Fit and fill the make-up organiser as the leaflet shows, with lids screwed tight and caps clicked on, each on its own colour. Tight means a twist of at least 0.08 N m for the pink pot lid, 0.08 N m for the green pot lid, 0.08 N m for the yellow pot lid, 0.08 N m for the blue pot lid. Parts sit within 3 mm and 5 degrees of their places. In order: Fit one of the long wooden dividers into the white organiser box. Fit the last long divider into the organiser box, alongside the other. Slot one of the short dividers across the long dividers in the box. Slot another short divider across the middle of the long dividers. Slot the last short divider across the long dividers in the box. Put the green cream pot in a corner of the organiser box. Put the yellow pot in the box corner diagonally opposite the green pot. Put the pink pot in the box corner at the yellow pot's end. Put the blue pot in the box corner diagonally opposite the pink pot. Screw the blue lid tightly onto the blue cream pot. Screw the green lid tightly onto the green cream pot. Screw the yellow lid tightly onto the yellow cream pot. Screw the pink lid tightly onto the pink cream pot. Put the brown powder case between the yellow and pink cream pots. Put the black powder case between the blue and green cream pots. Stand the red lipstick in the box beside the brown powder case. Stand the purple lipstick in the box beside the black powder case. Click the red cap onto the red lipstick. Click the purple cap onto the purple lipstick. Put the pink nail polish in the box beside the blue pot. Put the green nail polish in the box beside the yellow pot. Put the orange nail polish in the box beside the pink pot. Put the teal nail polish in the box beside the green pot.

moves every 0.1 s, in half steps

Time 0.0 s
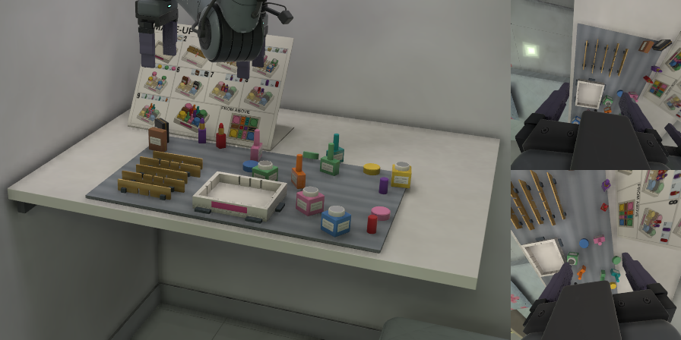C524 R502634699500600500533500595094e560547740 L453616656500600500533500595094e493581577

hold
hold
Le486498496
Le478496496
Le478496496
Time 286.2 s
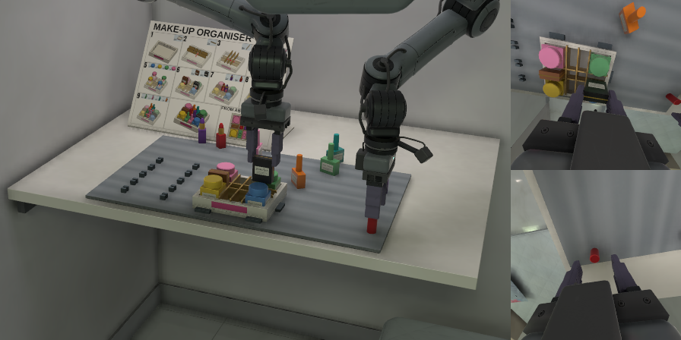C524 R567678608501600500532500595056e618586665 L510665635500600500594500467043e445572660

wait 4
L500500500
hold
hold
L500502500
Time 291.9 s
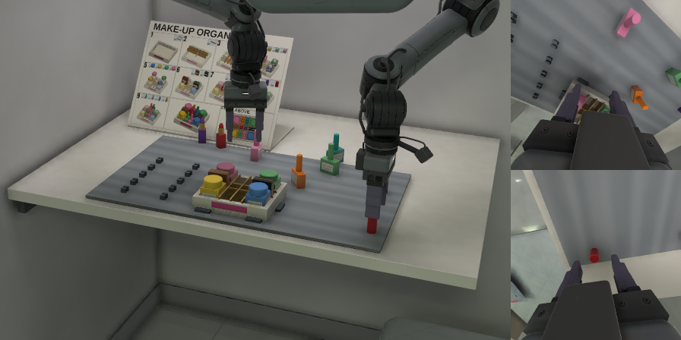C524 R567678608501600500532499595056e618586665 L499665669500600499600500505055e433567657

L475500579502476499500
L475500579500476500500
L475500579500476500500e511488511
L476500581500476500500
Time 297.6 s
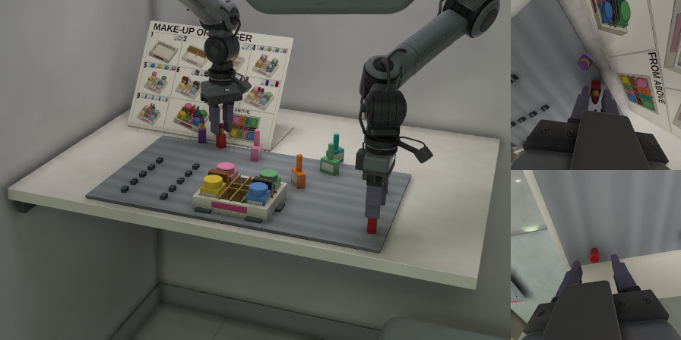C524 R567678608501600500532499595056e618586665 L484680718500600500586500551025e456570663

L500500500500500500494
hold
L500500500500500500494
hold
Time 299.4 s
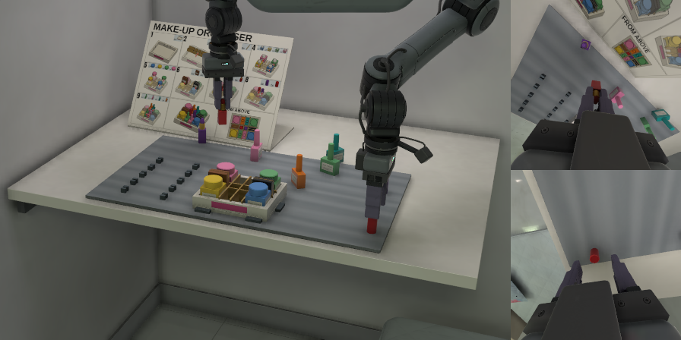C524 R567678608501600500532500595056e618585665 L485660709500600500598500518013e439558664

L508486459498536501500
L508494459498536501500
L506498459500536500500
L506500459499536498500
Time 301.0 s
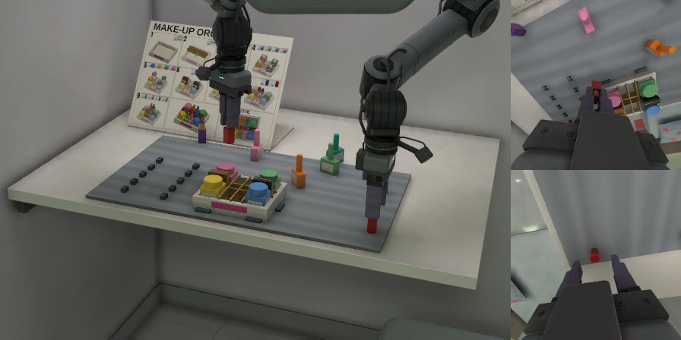C524 R567678608501600500532500595056e618586665 L491658674500600500563500423013e428553660

L505500457500536500500
L505502457500536500500
L505500457498536501500
L506500459498536501500
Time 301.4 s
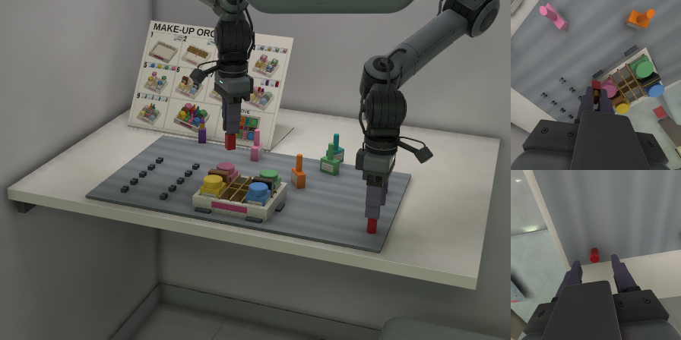C524 R567678608501600500532500595056e618586665 L492658663500600500536500407013e428553660

L506500459500536500500
L507500457500536500500e507496504
L508500459500536500500
L506500461500536500500
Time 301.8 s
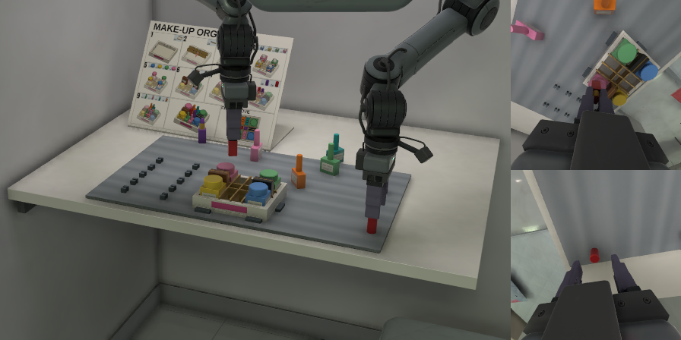C524 R567678608501600500532500595056e617585665 L493659655500600500513500401013e429553661

L505498457500536500500
L505498457500536500500
L506500459500534500500
L506504459500534500500e515504509
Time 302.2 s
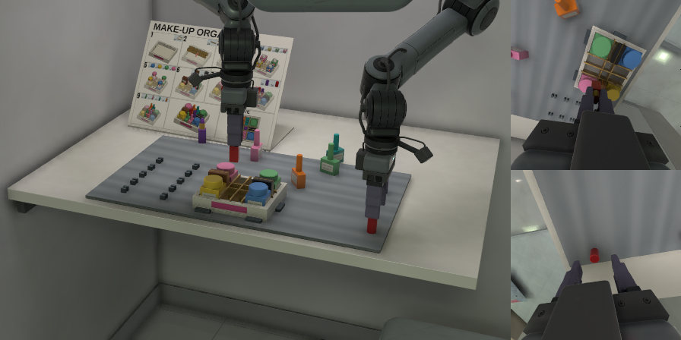C524 R567678608501600500532500595056e617585665 L495658646500600500486500401013e431554661

L504510462500532500500
L504526474500522500500
L503538487498512501500
L500534494
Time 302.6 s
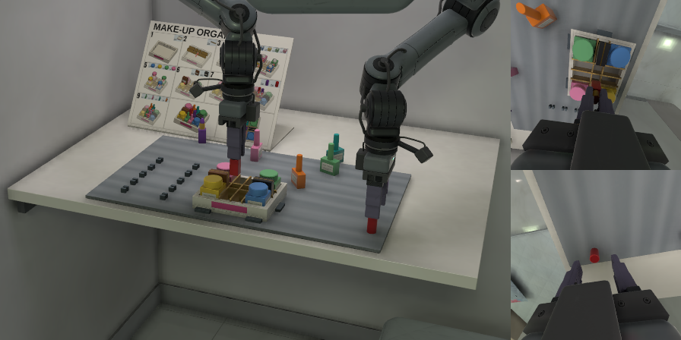C524 R567678608501600500532499595056e618586665 L495665640499600499468499405013e434558662

L502522499
L501512502502500499500
hold
hold
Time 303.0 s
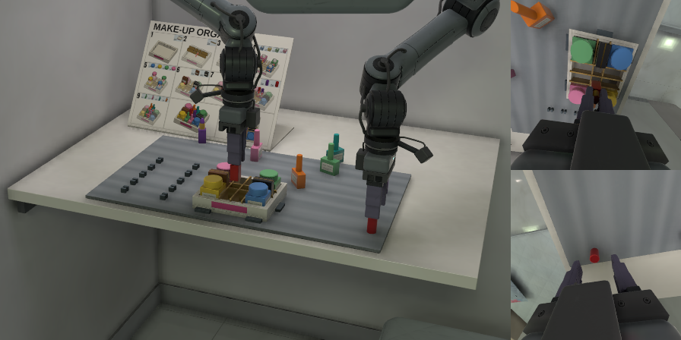C524 R567678608501600500532499595056e618586665 L496667640500600500468500405013e434560661

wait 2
L500502500
L500504500500502500500
L500506500500504500500
L500508500
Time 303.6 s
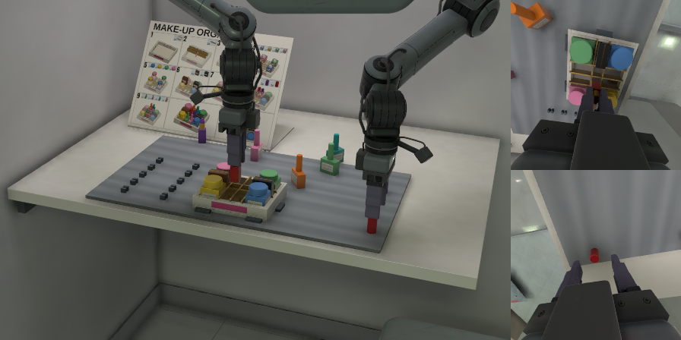C524 R567678608501600500532499595056e618586665 L496668640500600500467500406013e434560661

L500510500500502500500
L500510500e491516490
L500510500
L498510501e491516488
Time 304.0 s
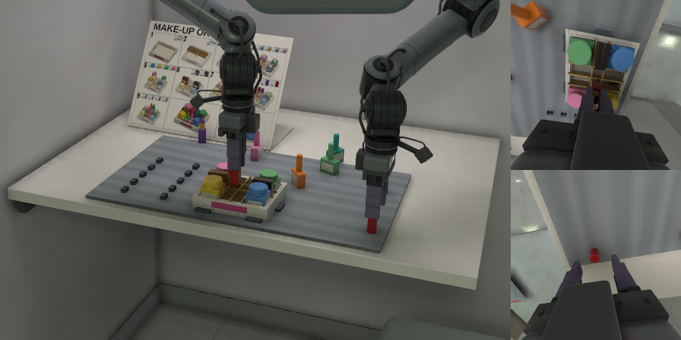C524 R567678608501600500532500595056e618586665 L496670640500600500466500406013e433563659

L500512500
L500512500
L500512500
L500510500
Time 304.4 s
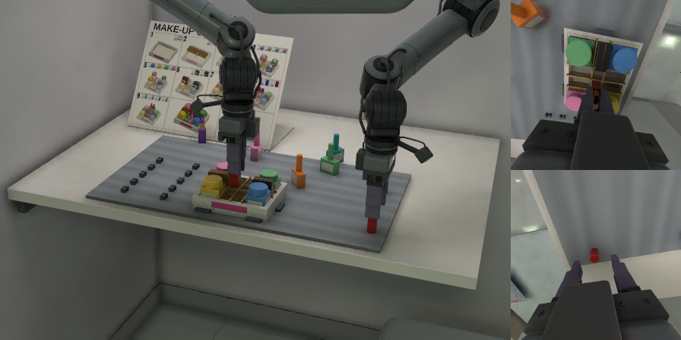C524 R567678608501600500532499595056e618586665 L495673640500600500466500406013e433565658

L500510500
L500512500
L500512500
L500512500
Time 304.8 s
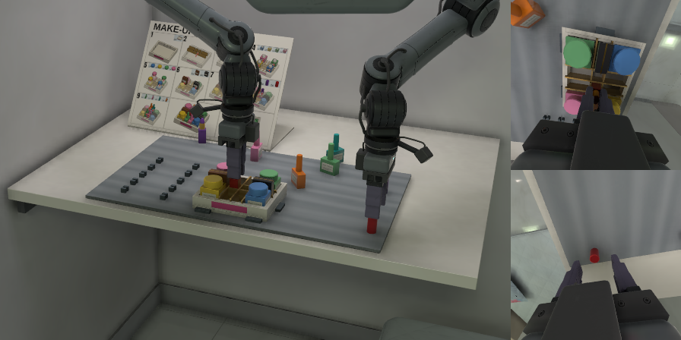C524 R567678608501600500532499595056e618586665 L495675640500600500466500406013e433567657

L500512500
L500510500
L500510500
L500510500
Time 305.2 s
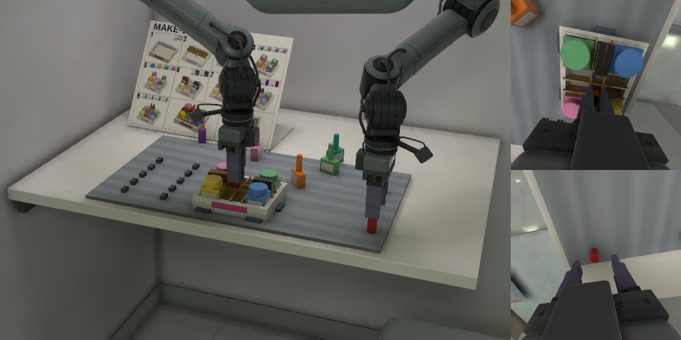C524 R567678608501600500532499595056e618586665 L495677640500600500466500406013e433568657

L500508500
L500500500
hold
hold
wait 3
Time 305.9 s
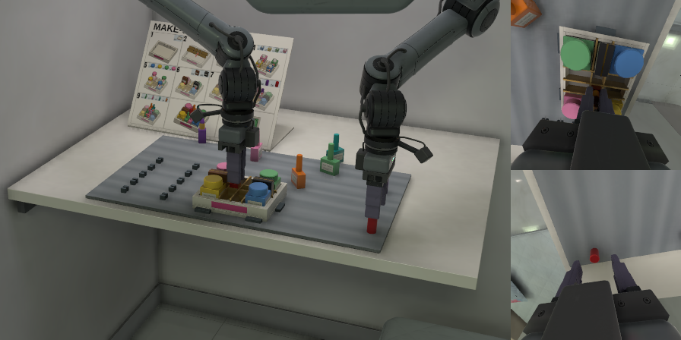C524 R567678608501600500532499595056e618586665 L496678640500600500466500406013e433568657

L500500500500500500521
hold
hold
hold
hold
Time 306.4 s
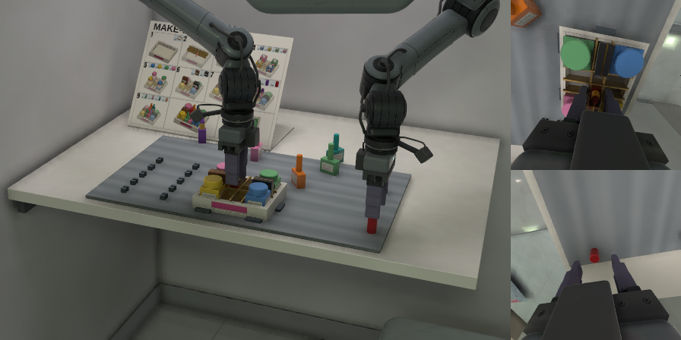C524 R567678608501600500532499595056e618586665 L496678640500600500466500406034e433568657

hold
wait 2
L500490500
L500478500
L498460501
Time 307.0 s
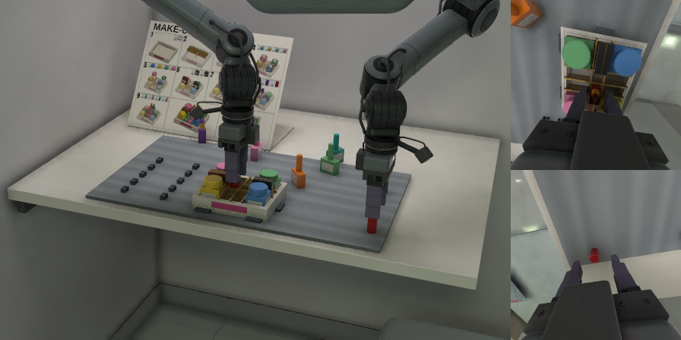C524 R567678608501600500532500595056e618586665 L496675640500600500466500406034e433567657

L497448505
L490454532500494500500
L481468561500490500500
L475482579498488501500e478462504
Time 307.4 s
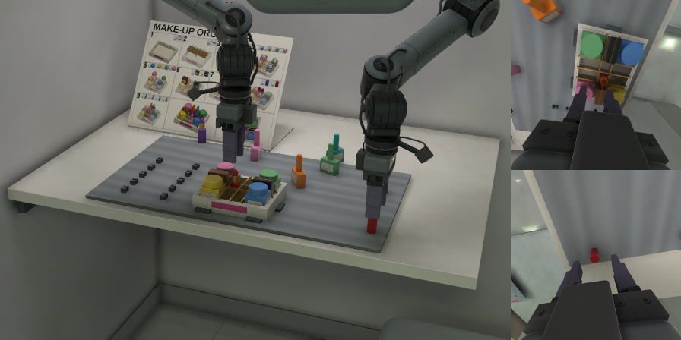C524 R567678608501600500532499595056e618586665 L493666647500600500469500405034e429560658

L474490583498486501500
L479496584500486500500
L478500582500488500500
L478502582500488500500e499484504
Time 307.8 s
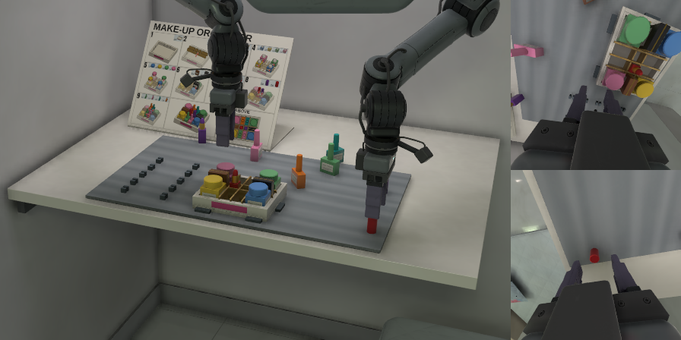C524 R567678608501600500532499595056e618586665 L489665663500600500478500402034e426555658

L479500584502488499500
L479500584502488499500
L476502581500486500500
L476502583500486500500
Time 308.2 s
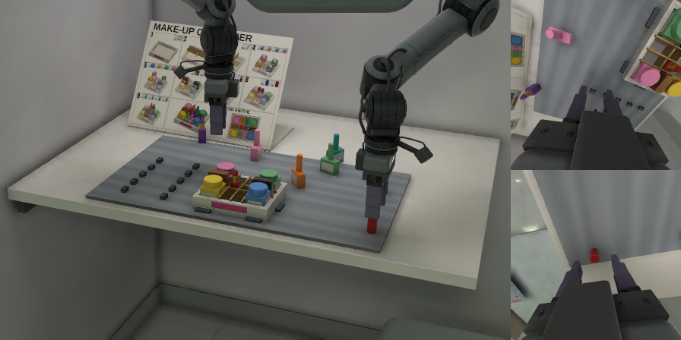C524 R567678608501600500532499595056e618586665 L484665681500600500487500401034e427553660

L478502582500488500500e521492515
L478500582500488500500
L477500585500488500500
L477500585502488499500
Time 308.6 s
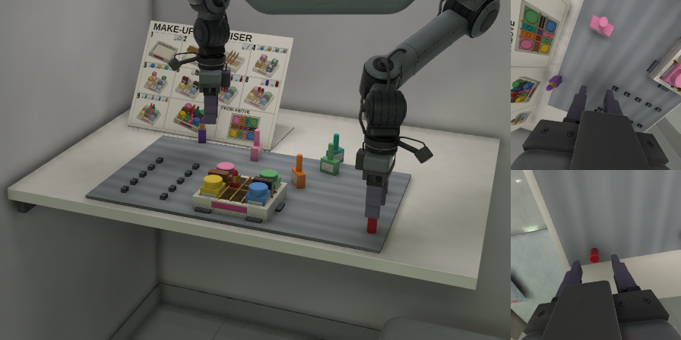C524 R567678608501600500532500595056e618586665 L478665702500600499498499400034e433552663

L478500582502486499500
L478500582501486502500
L481504577501490502500
L485514562500492500500
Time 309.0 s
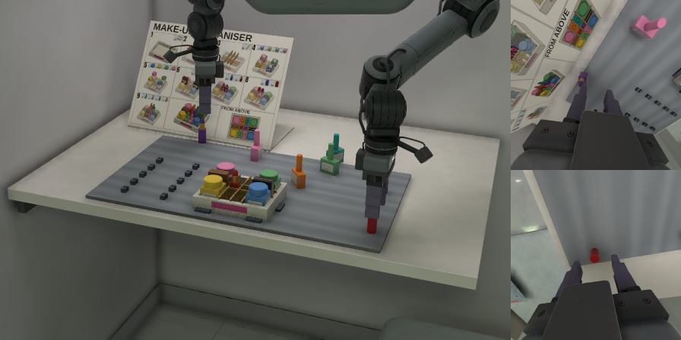C524 R567678608501600500532499595056e618586665 L474666720500600499507499400034e443555667

L486522541500494500500
L492522523
L497518511
L499510504
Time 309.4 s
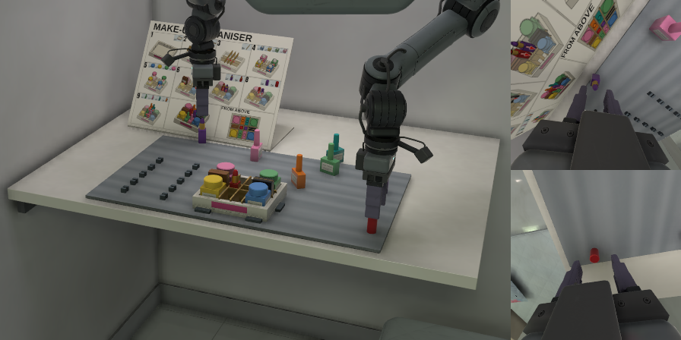C524 R567678608501600500532499595056e618586665 L472670726500600499510499401034e453559667

hold
hold
hold
L502502499
L500504500
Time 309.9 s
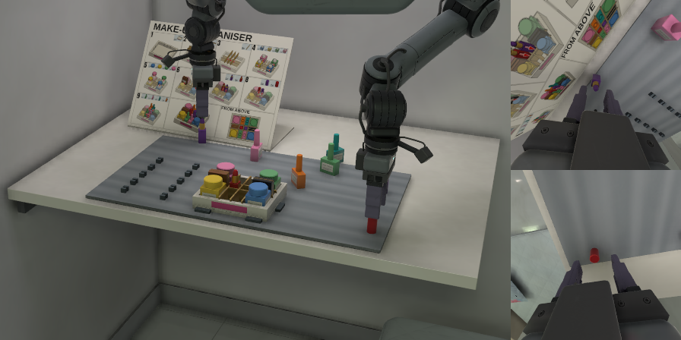C524 R567678608501600500532499595056e618586665 L472670726500600499510499401034e453560667

L500508500
L500510500
L500512500
L498512501
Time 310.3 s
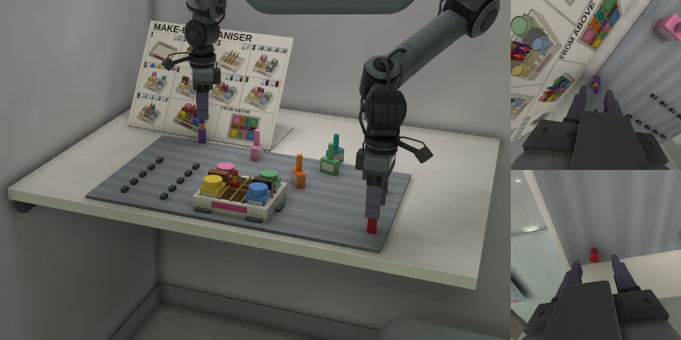C524 R567678608501600500532499595056e618586665 L472673726500600499510499401034e455561667

L500510500
L500510500
L500512500
L499512498
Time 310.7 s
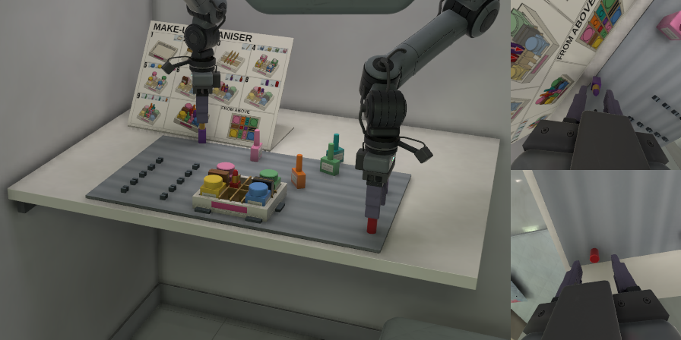C524 R567678608501600500532499595056e618586665 L472675726500600499510499401034e457563667

L499512498
L498510501
L501510502
L502512501
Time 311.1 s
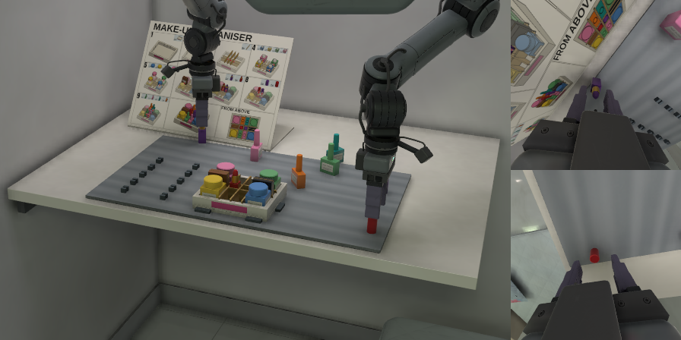C524 R567678608501600500532499595056e618586665 L471677726500600499510499401034e459565666

L502514499
L499512498
L498508501
hold
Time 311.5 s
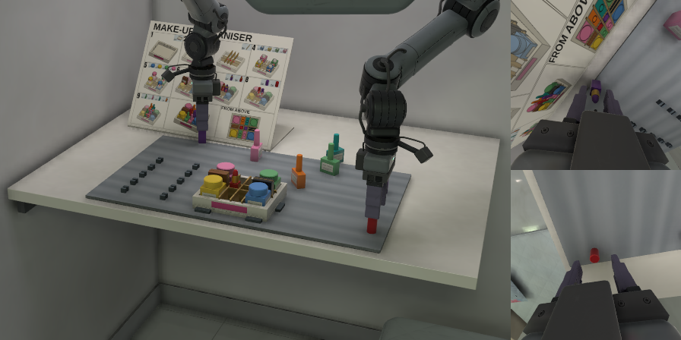C524 R567678608501600500532500595056e618586665 L472680726500600499510499401034e462567665

hold
hold
L500500500500500500494
hold
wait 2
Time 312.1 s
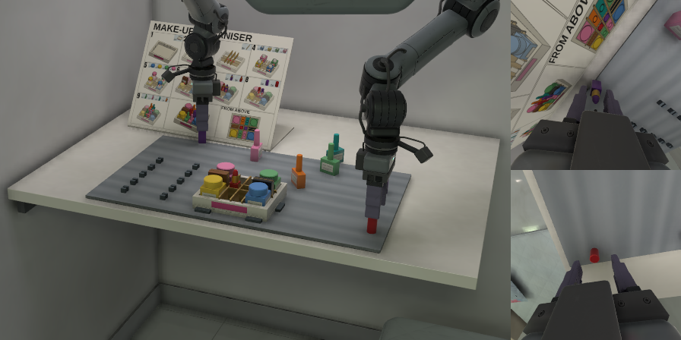C524 R567678608501600500532499595056e618586665 L472680726500600499510499400033e463568665

hold
L500500500500500500494
hold
L500500500500500500494
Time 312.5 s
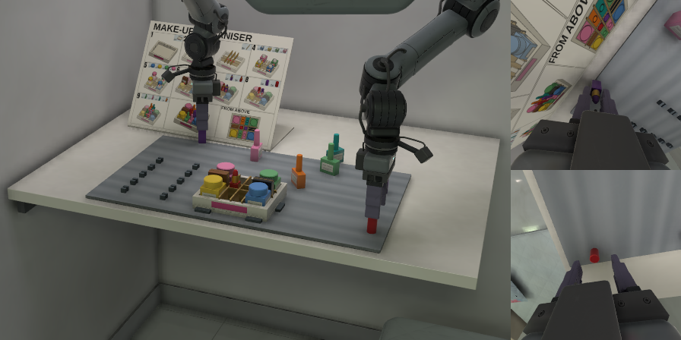C524 R567678608501600500532499595056e618586665 L472680726500600499510499400017e463568665

hold
L500500500500500500494
hold
L500500500500500500496
hold
L500500500500500500496
L500500500500500500504
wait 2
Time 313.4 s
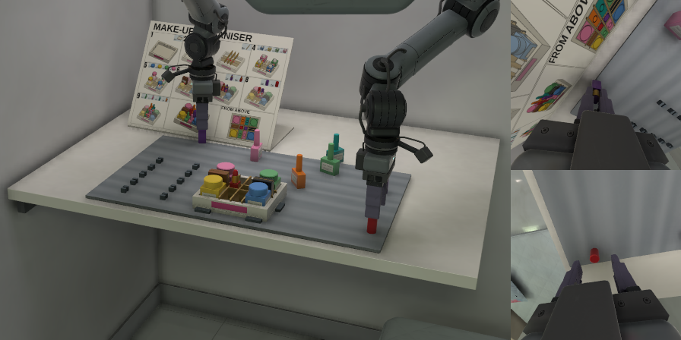C524 R567678608501600500532499595056e618586665 L472680726500600499510499400013e463568665

L500490500
L500478500
L498458501500502500500
L501442496e439446512
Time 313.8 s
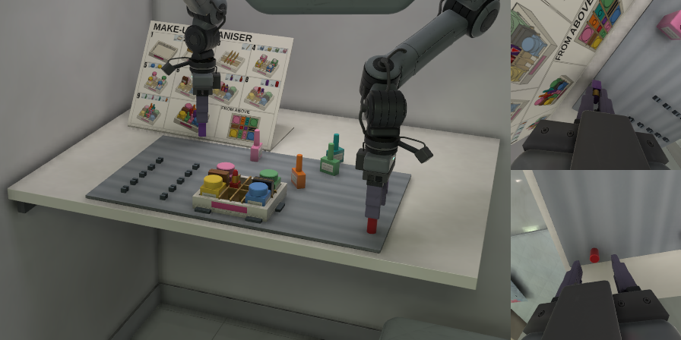C524 R567678608501600500532500595056e618586665 L472673726500600500509500400013e456563667

L507432480500504500500
L514432459500508500500
L520442441499510498500
L523460430498510499500
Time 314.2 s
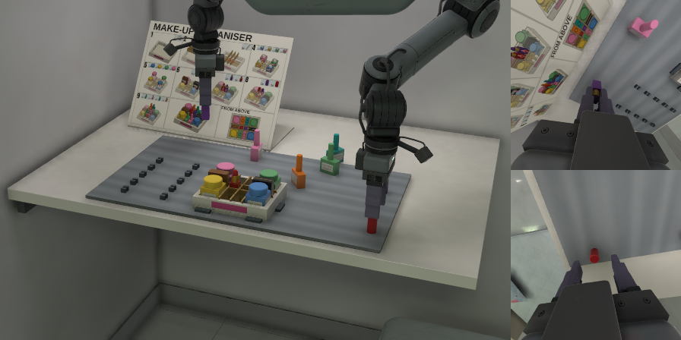C524 R567678608501600500532500595056e618586665 L475660716500600500504500400013e439551666

L527480421498512501500
L529494416498512501500
L529500414500512500500e472496487
L529502416499512498500
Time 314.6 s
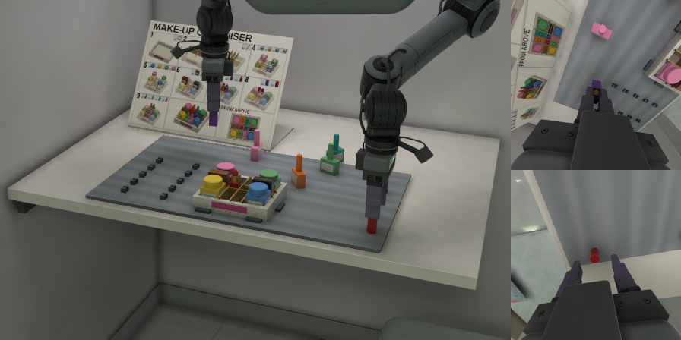C524 R567678608501600500532500595056e618586665 L481658698500600500494500400013e431549663

L530502418499510498500
L531502415498510501500
L529500416498512501500e495504495
L530500418500512500500
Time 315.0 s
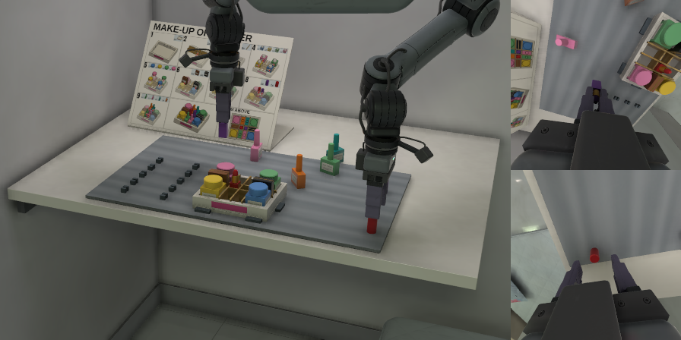C524 R567678608501600500532499595056e618586665 L488658680500600500486500401013e428550661

L527500416500512500500
L527500414498512501500
L527500416498512501500e511512503
L530500418500510500500
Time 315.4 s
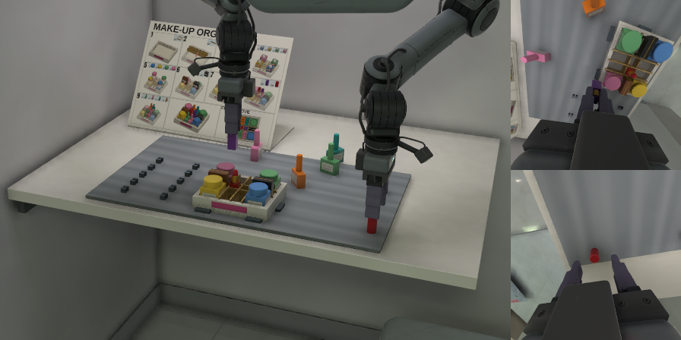C524 R567678608501600500532500595056e618586665 L494658661500600500477500403013e429553661

L529500416500510500500
L527500416500512500500
L527502421500512500500e531522508
L524510425498510501500
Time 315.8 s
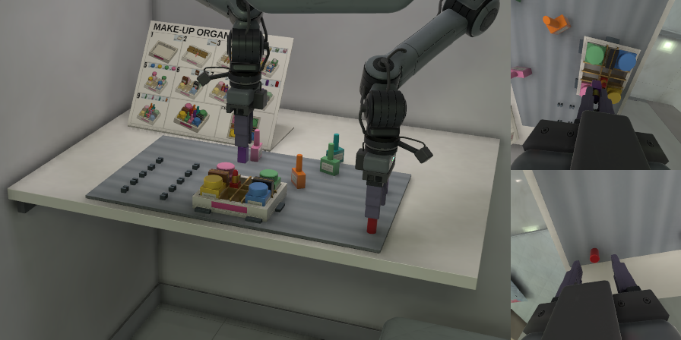C524 R567678608501600500532500595056e618586665 L500659643500600500469500405013e434558662

L516526450498506501500
L506540478
L501534496
L500522500
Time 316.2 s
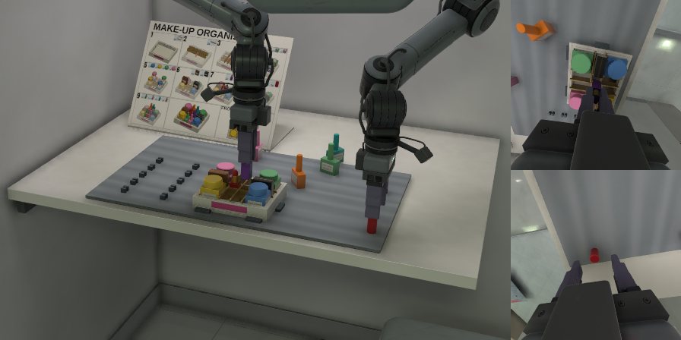C524 R567678608501600500532499595056e618586665 L501666638500600499468499405013e438564661

L500512500
hold
hold
hold
L500500500502502499500
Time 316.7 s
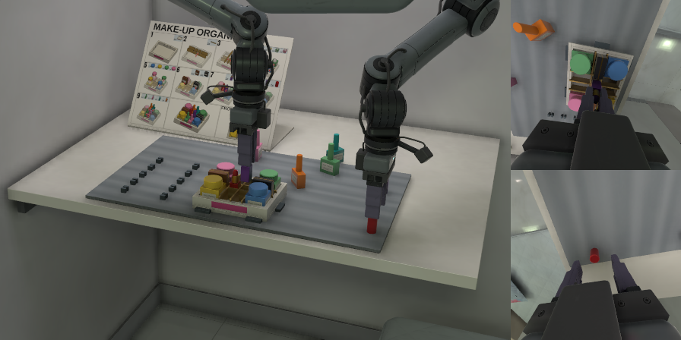C524 R567678608501600500532499595056e618586665 L501667638500600499468499405013e438565660

hold
L502504499
L502506499
L502508499
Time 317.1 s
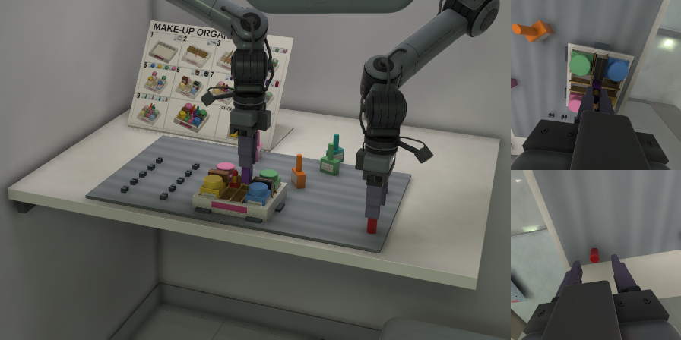C524 R567678608501600500532499595056e618586665 L501668638500600500467500406013e438566660

L500510500
L500512500
L500512500
L500510500
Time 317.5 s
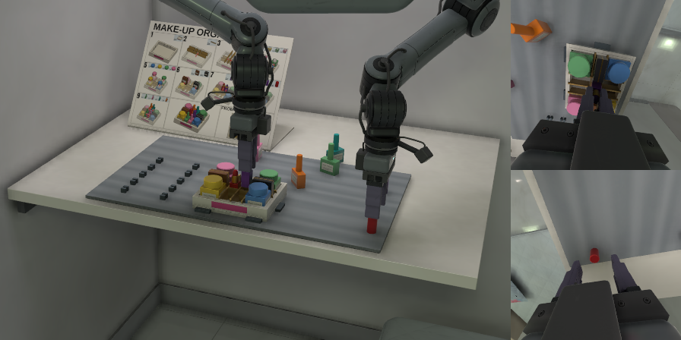C524 R567678608501600500532499595056e618586665 L501670638500600500467500406013e438567659

L500510500
L500512500
L500512500
L500510500
